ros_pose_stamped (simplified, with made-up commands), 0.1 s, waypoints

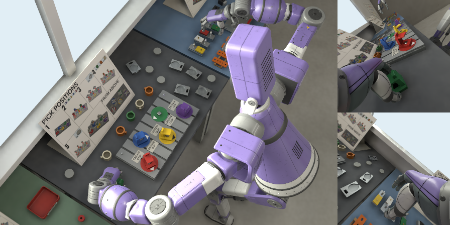R 442 -389 183, 0 1 -100, 98 18 1, 63, tips 15 7 125, 23 86 125, 6 86 125, -10 40 66. L 448 418 15, 0 0 -100, -28 96 0, 40, tips 15 -18 125, 24 -73 125, 6 -73 126, -10 -41 66. Base. Camera 32 742 1623, 22 -40 -89, -85 -52 2
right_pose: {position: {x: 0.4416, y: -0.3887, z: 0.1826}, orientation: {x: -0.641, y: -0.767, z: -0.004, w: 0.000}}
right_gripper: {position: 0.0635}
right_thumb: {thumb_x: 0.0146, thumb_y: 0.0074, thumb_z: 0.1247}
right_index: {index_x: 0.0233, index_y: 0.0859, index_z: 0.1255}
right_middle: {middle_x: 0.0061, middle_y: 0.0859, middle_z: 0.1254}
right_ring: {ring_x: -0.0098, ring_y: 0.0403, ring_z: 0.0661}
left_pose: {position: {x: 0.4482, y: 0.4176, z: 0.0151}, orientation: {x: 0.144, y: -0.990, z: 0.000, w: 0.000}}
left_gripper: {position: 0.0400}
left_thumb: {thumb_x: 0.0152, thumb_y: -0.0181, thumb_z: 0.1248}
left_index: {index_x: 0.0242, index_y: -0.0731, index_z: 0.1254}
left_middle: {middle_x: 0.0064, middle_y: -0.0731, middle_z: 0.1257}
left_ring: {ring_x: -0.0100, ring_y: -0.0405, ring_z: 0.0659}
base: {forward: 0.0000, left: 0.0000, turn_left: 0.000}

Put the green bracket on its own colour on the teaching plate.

right_pose: {position: {x: 0.4416, y: -0.3887, z: 0.1826}, orientation: {x: -0.640, y: -0.769, z: -0.003, w: 0.001}}
right_gripper: {position: 0.0634}
right_thumb: {thumb_x: 0.0147, thumb_y: 0.0075, thumb_z: 0.1248}
right_index: {index_x: 0.0233, index_y: 0.0857, index_z: 0.1255}
right_middle: {middle_x: 0.0061, middle_y: 0.0857, middle_z: 0.1255}
right_ring: {ring_x: -0.0098, ring_y: 0.0404, ring_z: 0.0659}
left_pose: {position: {x: 0.4480, y: 0.4176, z: 0.0156}, orientation: {x: 0.139, y: -0.990, z: 0.000, w: 0.000}}
left_gripper: {position: 0.0215}
left_thumb: {thumb_x: 0.0180, thumb_y: -0.0535, thumb_z: 0.1136}
left_index: {index_x: 0.0219, index_y: -0.0561, index_z: 0.1216}
left_middle: {middle_x: 0.0055, middle_y: -0.0561, middle_z: 0.1195}
left_ring: {ring_x: -0.0100, ring_y: -0.0406, ring_z: 0.0629}
base: {forward: 0.0000, left: 0.0001, turn_left: 0.000}
